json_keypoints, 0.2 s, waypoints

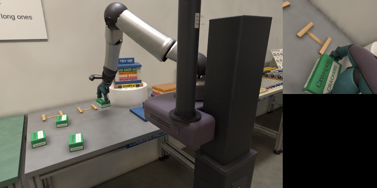R 650 161 919, 0 0 -100, 100 7 0, 82, tips 15 -1 124, 24 96 125, 7 96 125, -10 43 56, -22 42 51. Base. Camera -393 491 1275, 83 -48 -29, -51 -86 -3
{"arm": {"points": [650.4, 160.9, 1038.8, 599.5, 157.2, 918.8, 701.2, 164.1, 918.7], "thumb": [15.0, -0.7, 124.2], "index": [23.6, 96.0, 125.3], "middle": [6.7, 96.5, 125.3], "ring": [-10.4, 43.3, 55.7], "little": [-21.9, 41.6, 51.3]}, "base": [0.0, 0.0, 0.000]}

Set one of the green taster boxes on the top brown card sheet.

{"arm": {"points": [612.7, 136.7, 1078.5, 568.8, 133.6, 958.6, 655.8, 139.4, 958.3], "thumb": [15.2, 12.9, 125.0], "index": [23.6, 88.7, 126.2], "middle": [6.6, 91.5, 125.4], "ring": [-10.3, 42.9, 55.8], "little": [-21.2, 40.7, 52.2]}, "base": [0.0, -0.1, 0.000]}
